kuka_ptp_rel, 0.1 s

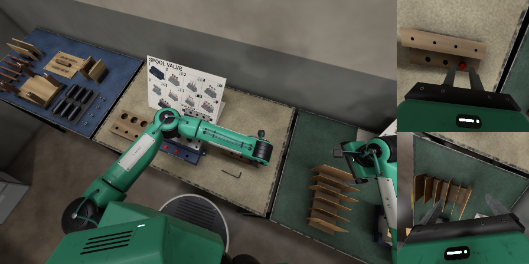R joints 91 79 -75 102 -86 106 91, 501 -518 232, 0 0 -100, 92 39 0, 110. L joints 86 -13 -96 79 78 -84 88, 493 -233 60, 15 -1 -99, -10 -99 0, 33. Torso joints 594. Base. Camera 209 -113 942, 36 18 -92, 31 -95 -7

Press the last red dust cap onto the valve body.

R: GRIP(110.0)
L: PTP_REL {A1 -0.42, A2 0.06, A3 -0.31, A4 -0.13, A5 -0.35, A6 0.32, A7 -0.08}
